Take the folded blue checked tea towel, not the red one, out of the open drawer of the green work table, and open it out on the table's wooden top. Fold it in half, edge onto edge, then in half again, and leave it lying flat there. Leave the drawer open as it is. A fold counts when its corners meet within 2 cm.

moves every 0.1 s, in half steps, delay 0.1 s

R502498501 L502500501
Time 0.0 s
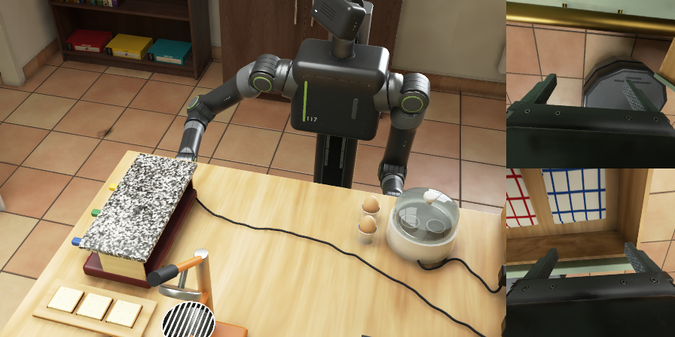C540 R441857615500600500404500526110e451797688 L607857567500600500404500526110e622828633

E510495
E534484
E567469
E599454
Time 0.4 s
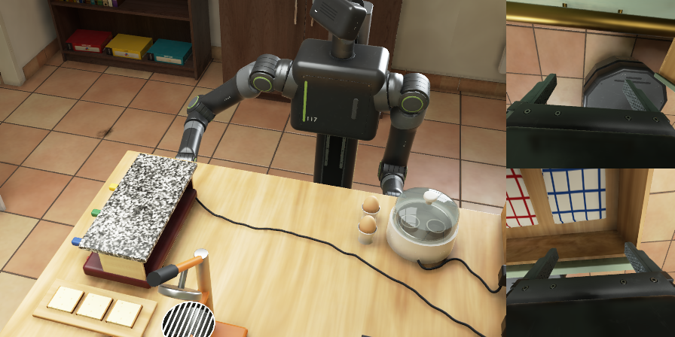C540 R441857615500600500404500526110e451797687 L607857567500600500404500526110e622828633

E618445
E621444
E607450
E577464
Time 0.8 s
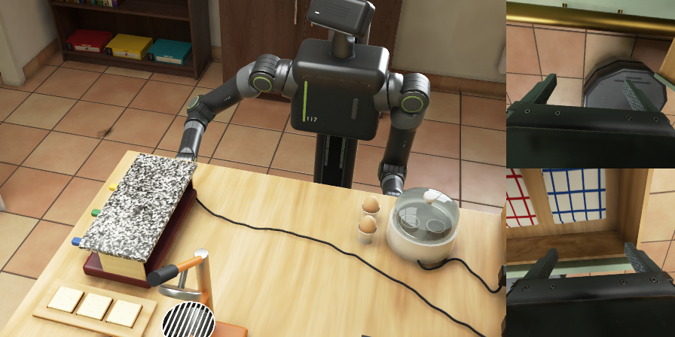C540 R441857615500600500404500526110e451797687 L607857567500600500404500526110e622828633

hold
hold
hold
hold
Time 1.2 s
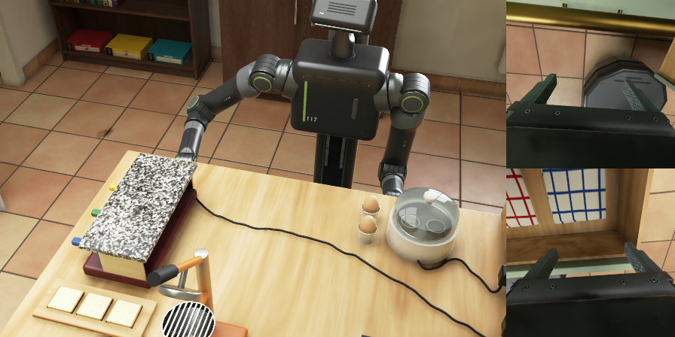C540 R441857615500600500404500526110e451797688 L607857567500600500404500526110e622828633

hold
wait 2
R504500499500494500497
R506504498500488500491
R509508494500478500500
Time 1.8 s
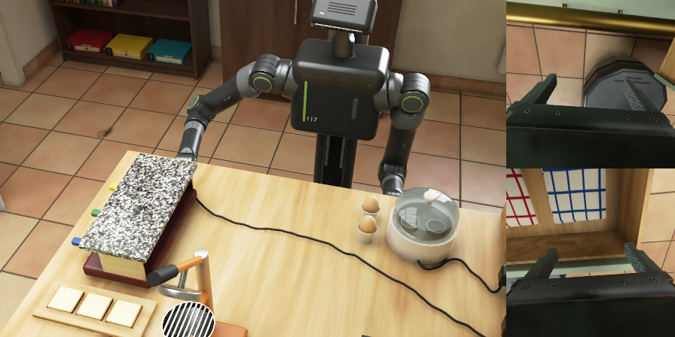C540 R441857615500600500403500523110e451798687 L607857567500600500404500526110e622828633

R512510491498470501484
R513512489498466501500
R515514488500464500493
R515514490501462502500
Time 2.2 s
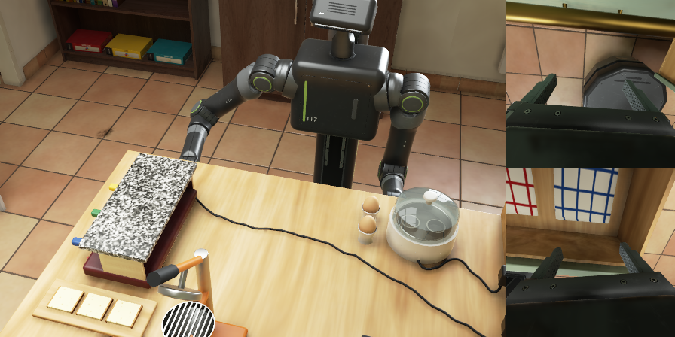C540 R443860613500600500400500501088e455803685 L607857567500600500404500526110e622828633

R515514490501462502492
R513514490500464500500
R513516490500464500494
R515516490498464501500
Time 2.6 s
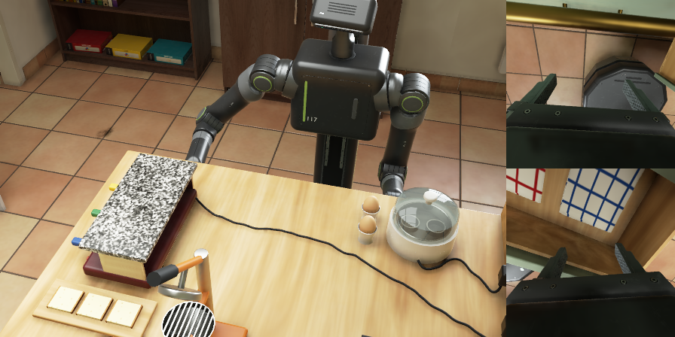C540 R446864611500600500404500472073e460808682 L607857567500600500404500526110e622828633

R515516490498464501500
R515520490500464500500
R517524489502464499500
R517526489500462500500
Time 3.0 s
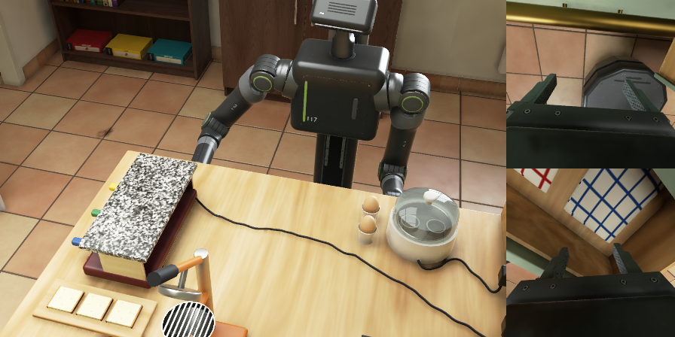C540 R449868609500600500414500450073e464811680 L607857567500600500404500526110e622828633

R518528491500462500497
R518530491500464500500
R518532491502464499500
R518530491502464499500
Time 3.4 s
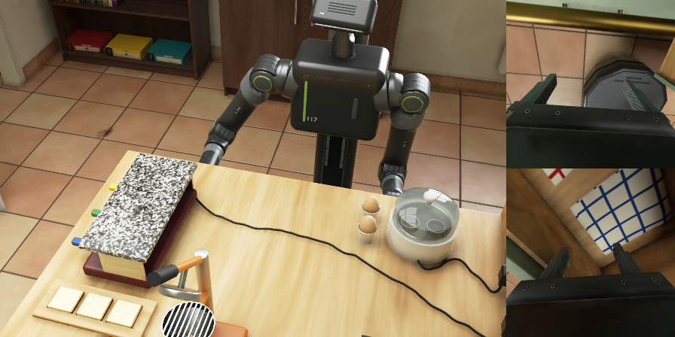C540 R453875606501600501434501425070e472817675 L607857567500600500404500526110e622828633

R519530488500464500500
R517530489500462500500
R518532491500464500500
R516542491500470500500
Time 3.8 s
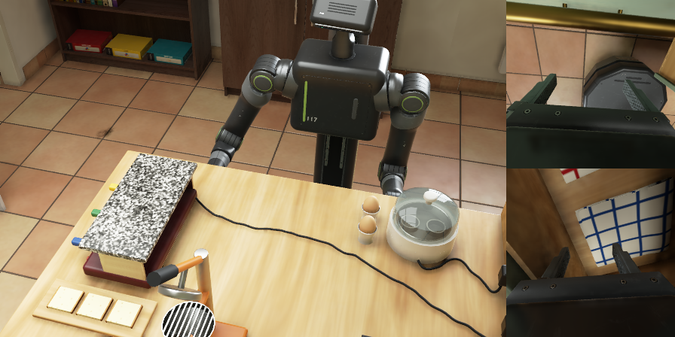C540 R457883603501600502458502409070e478821671 L607857567500600500404500526110e622828633

R514554492500476500500
R510568492500484500500
R508576493500492500500
R507562495
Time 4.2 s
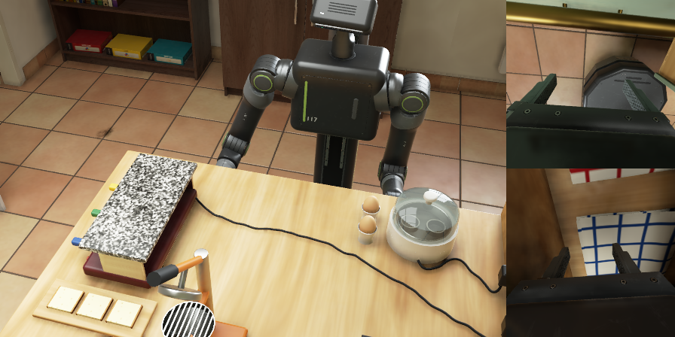C540 R459896601501600503473503404070e484824665 L607857567500600500404500526110e622828633

R503540497
R502518499
hold
hold
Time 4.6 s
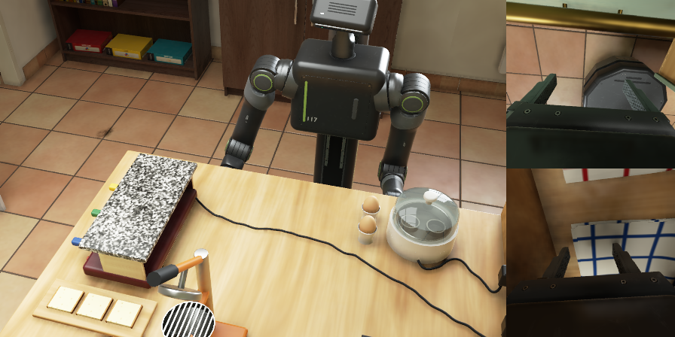C540 R460904601501600503474503404070e485824663 L607857567500600500404500526110e622828633

R501498502
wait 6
R501502502
R501506502
R502508499
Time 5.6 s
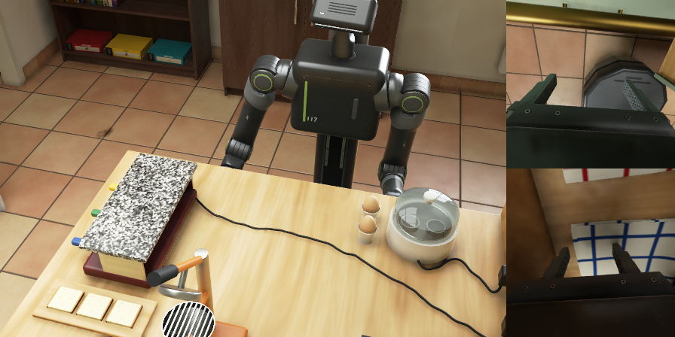C540 R460905601501600502474503404070e485824663 L607857567500600500404500526110e622828633

R502508499
R500508500
R500508500
R501508502
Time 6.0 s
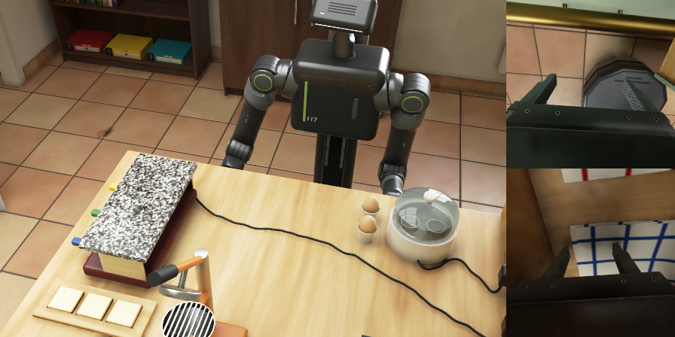C540 R460907601501600502474503404070e485824662 L607857567500600500404500526110e622828633

R501508502
R500506500
R502506499
R503508501
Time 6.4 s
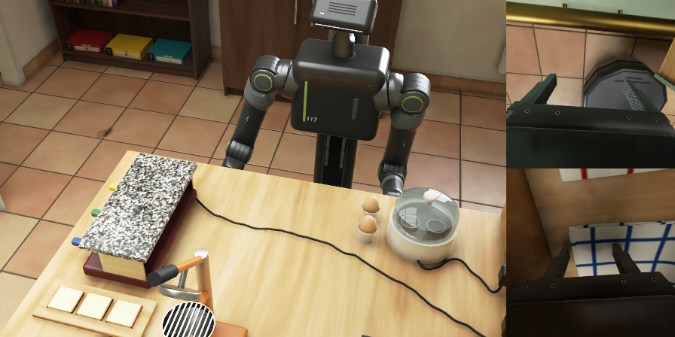C540 R460909601501600502474503404070e485824661 L607857567500600500404500526110e622828633

R501508502
R501498502
hold
hold
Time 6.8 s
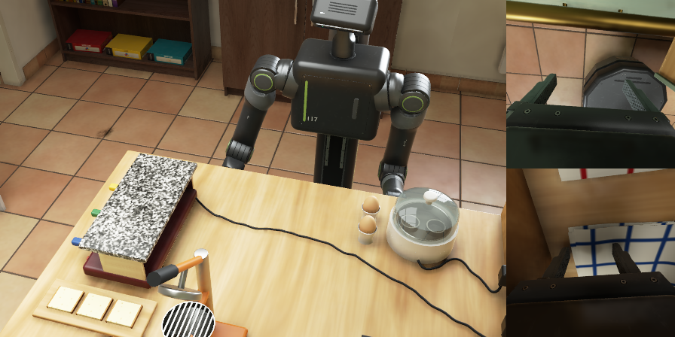C540 R460909601501600502474502404070e485824661 L607857567500600500404500526110e622828633

hold
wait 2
R501502502
R503504501500500500460
R503502501500500500460
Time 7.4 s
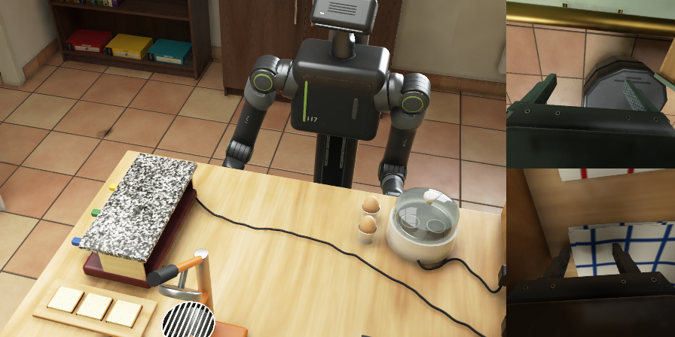C540 R460909601501600502474502404070e485824661 L607857567500600500404500526110e622828633

R501502502502500499460
hold
hold
hold
hold
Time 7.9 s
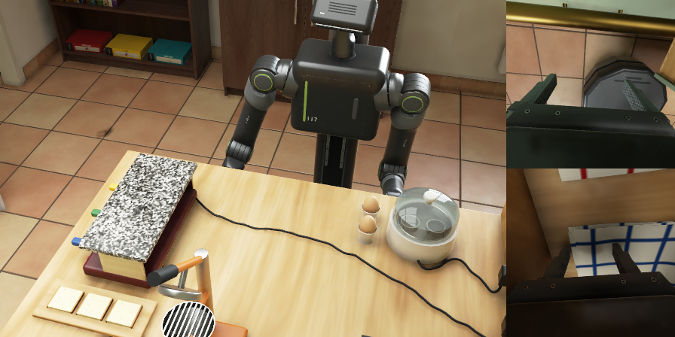C540 R460909601501600502474502404070e485824661 L607857567500600500404500526110e622828633

hold
R501502504502500499460
R501502504500500500490
R501502504501500502490
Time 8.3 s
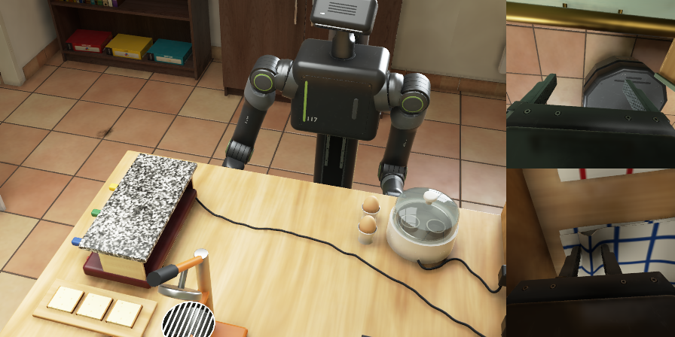C540 R460909601501600502474502404023e485824661 L607857567500600500404500526110e622828633

R501502504503500501490
R501502504502500499490
R500502500500500500490
R500502500500500500490
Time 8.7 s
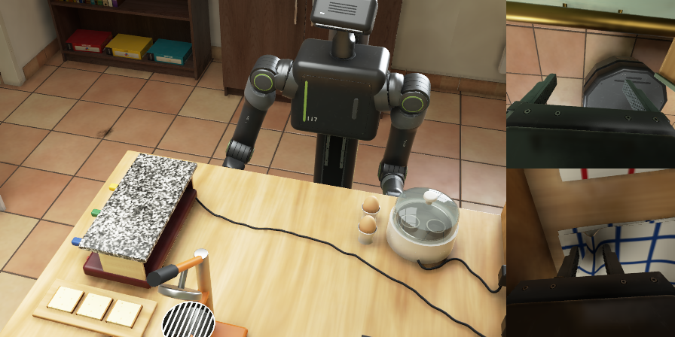C540 R460909601501600502474502404029e485824661 L607857567500600500404500526110e622828633

R501502504502500499490
R501502504502500499490
R501502502500500500490
R501502502500500500490
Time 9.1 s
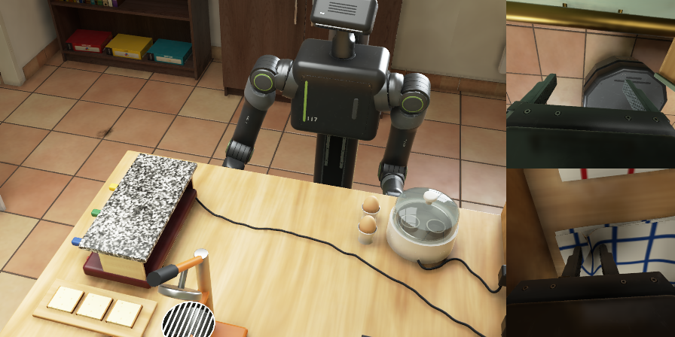C540 R460909601501600502474502404016e485824661 L607857567500600500404500526110e622828633

R501502502500500500492
R501502502503500501492
R501502502501500502491
R501502502500500500491
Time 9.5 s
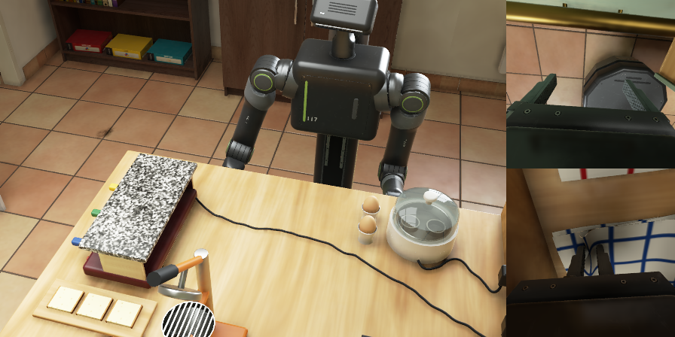C540 R460909600501600502474502404007e486825661 L607857567500600500404500526110e622828633

R501502504502500499495
hold
hold
hold
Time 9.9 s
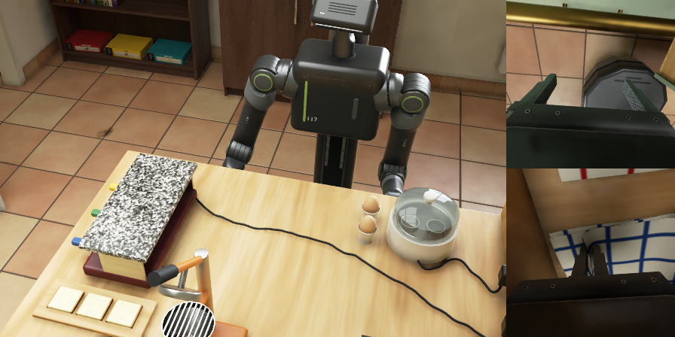C540 R460909601501600503474503404006e485825661 L607857567500600500404500526110e622828633

hold
hold
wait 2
R500490504
R498476505
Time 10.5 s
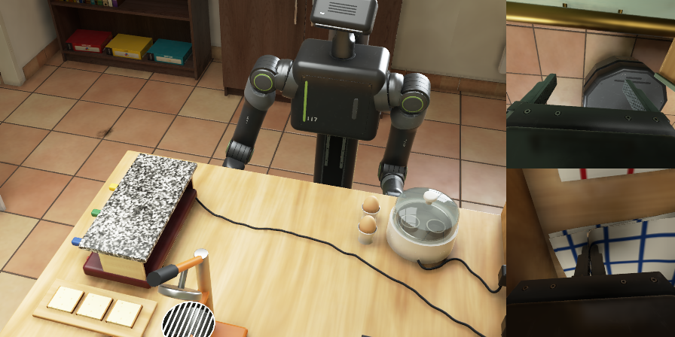C540 R460909601501600503474503404003e485824661 L607857567500600500404500526110e622828633

R493458505
R492442507
R492432507
R492428507
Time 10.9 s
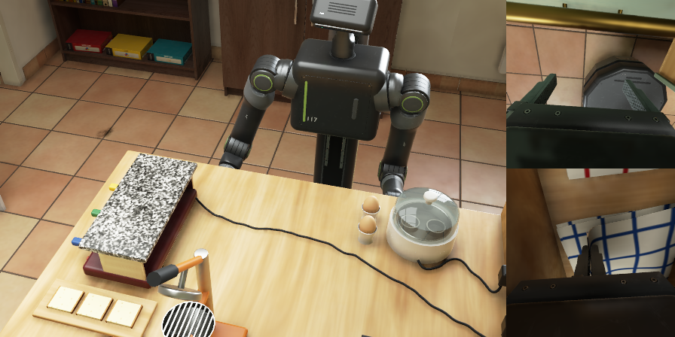C540 R458897602501600503474503404003e483823667 L607857567500600500404500526110e622828633

R490422508
R490420508
R492414507
R492406507498500501500
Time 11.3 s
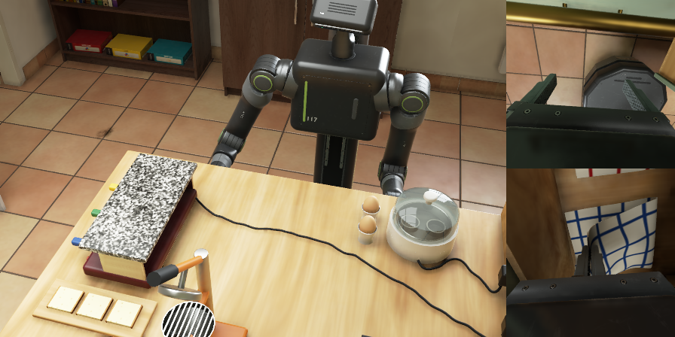C540 R456879604501600503474503404003e476820672 L607857567500600500404500526110e622828633

R491404510
R491404510
R492402507499502498500
R491402506
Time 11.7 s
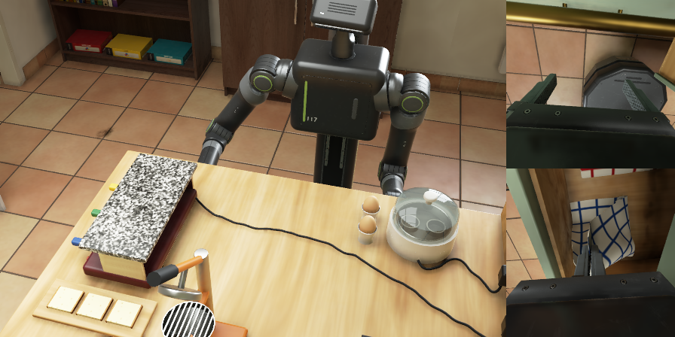C540 R454858606500600501473501404003e463812677 L607857567500600500404500526110e622828633

R490402506498500501500
R490402508
R493406509
R494414507
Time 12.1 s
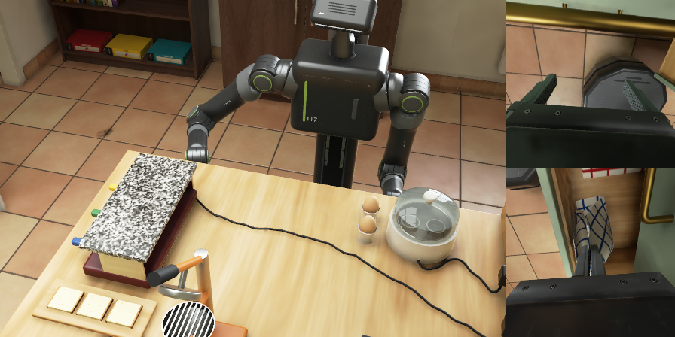C540 R452837607500600500473500404003e447797678 L607857567500600500404500526110e622828633

R495434504
R497456503
R501478502
R501494502498500501500
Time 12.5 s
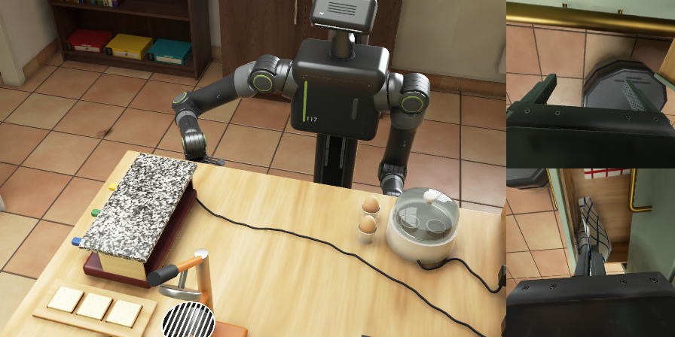C540 R451827608500600501473501404003e438786678 L607857567500600500404500526110e622828633

hold
hold
hold
hold
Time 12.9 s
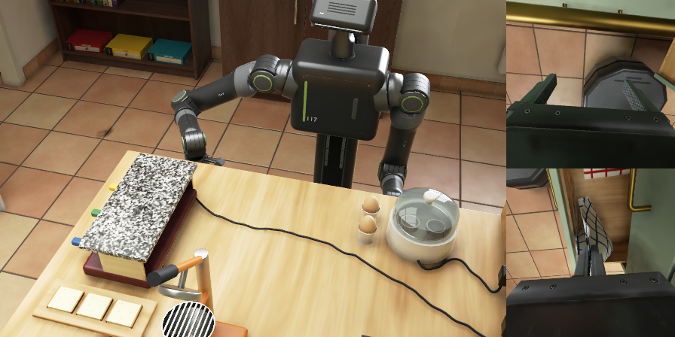C540 R451827608500600500473500404003e438786678 L607857567500600500404500526110e622828633

R503496501
R503492501 L503494501
R503486501e501490497 L503486501e499488498
R502478499e504482499 L500480500e498476501
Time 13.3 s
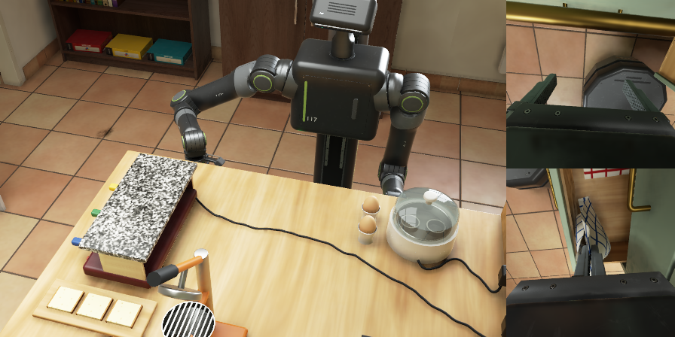C540 R451826608500600500473500404003e438784678 L607856567500600500404500526110e622827633

R501472502e504476499 L500474500e498470501
R501468502e502470499 L501470502e500468500
R503462501e500464500 L503462501e499464498
R503454501e497458499 L503456501e499462496
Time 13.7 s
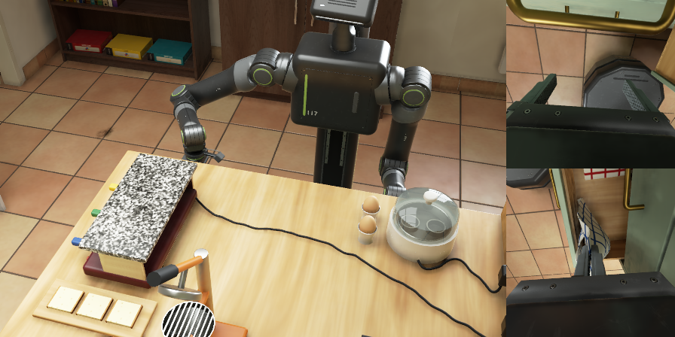C540 R451819608500600500473500404003e438777678 L607849567500600500404500526110e622820633

R503448501e494452496 L502450499e498460494
R501450502e495452498 L500452500e498460494
R501456502e499458498 L501458502e499460498
R501458502e499460498 L503460501e499460498
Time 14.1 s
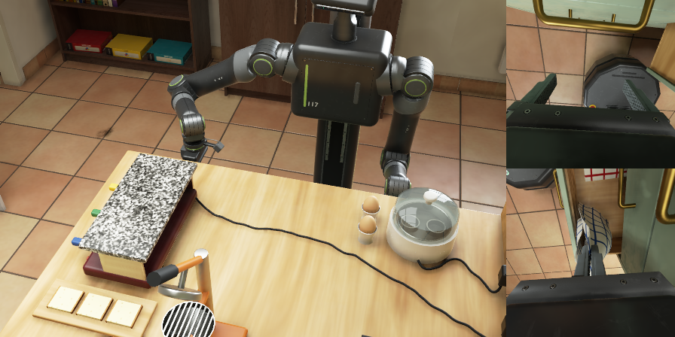C540 R451808608500600500473500404003e437767678 L607838567500600500404500526110e622811633

R503458501e501462497 L503460501e499460498
R503458501e501462497 L503458501e499460498
R503458501e501460497 L501458502e499460498
R501460502e502462499 L501462502e498460501
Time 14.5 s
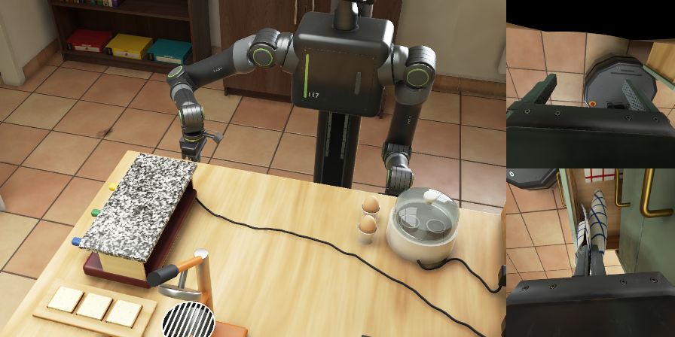C540 R451799608500600500473500404003e437758678 L607829567500600500404500526110e622802633

R501458502e499462498 L503460501e499460498
R503458501e501462497 L503460501e499460498
R503456501e499460498 L502458499e499460498
R503458501e501462497 L501460502e497460499
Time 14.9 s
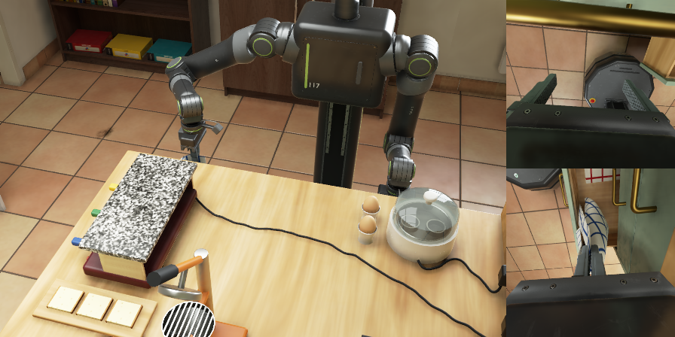C540 R451790608500600500473500404003e437749678 L607820567500600500404500526110e622793633

R503460501e501462497 L503462501e498460501
R503460501e502464499 L503462501e500460500
R501456502e499458498 L503458501e499460498
R501456502e499460498 L503458501e499460498
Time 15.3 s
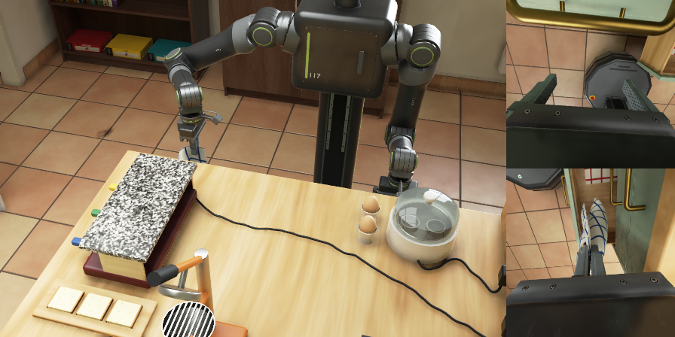C540 R451782608500600500473500404003e437740678 L607811567500600500404500526110e622784633

R503458501e501462497 L503460501e499460498
R503460501e502464499 L501460502e497460499
R503460501e502464499 L501462502e497460499
R503460501e502464499 L503462501e499460498
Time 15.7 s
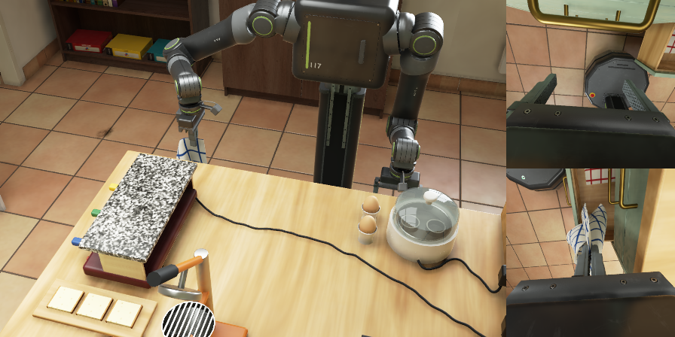C540 R451773608500600500473500404003e437731678 L607803567500600500404500526110e622775633

R503456501e499460498 L503458501e499460498
R501456502e499460498 L503458501e499460498
R501460502e502462499 L502460499e497460499
R503460501e502462499 L502460499e499460498
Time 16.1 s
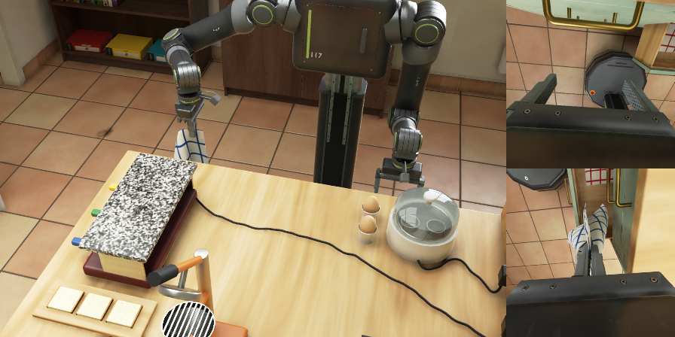C540 R451765608500600500473500404003e437725678 L607795567500600500404500526110e622769633

R503456501e499460498 L501458502e499460498
R503458501e499462498 L503460501e497460499
R503458501e501462497 L503462501e497460499
R503458501e501462497 L503460501e499460498
